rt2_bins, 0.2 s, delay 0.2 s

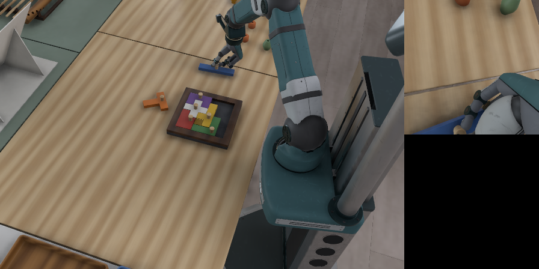R 305 -494 28, 55 25 -80, -73 -33 -60, 10, tips 21 15 126, 20 39 112, 5 40 64. Base. Camera 297 764 1151, 3 -63 -78, -99 -10 4

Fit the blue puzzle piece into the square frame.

0 128 133 146 128 128 135 255 128 128 128 128 128 128 128 128 128 128 128 128
